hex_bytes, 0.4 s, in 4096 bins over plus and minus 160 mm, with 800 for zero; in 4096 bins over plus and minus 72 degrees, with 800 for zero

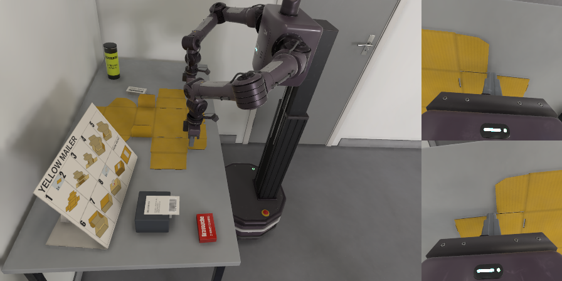R -36 806 1352, -4 100 -1, 8 0 -100, 0. L 0 806 922, -5 100 0, 9 0 -100, 0. Base. Camera 855, 7 64 76, 99 -11 0

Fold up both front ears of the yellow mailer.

9607B783481782F7FBFFB96283382A7EB833803FEC800800800
